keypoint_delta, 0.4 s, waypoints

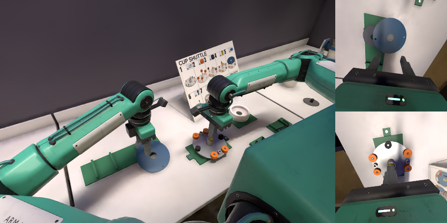R 174 527 497, 0 100 0, -54 0 84, 0. L -83 499 416, 0 100 0, 51 0 -86, 56. Base. Camera 1471, 0 64 77, 100 0 0

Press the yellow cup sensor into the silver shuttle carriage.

R500505499499500501499500501 L499499500504500501504500501 B500501500
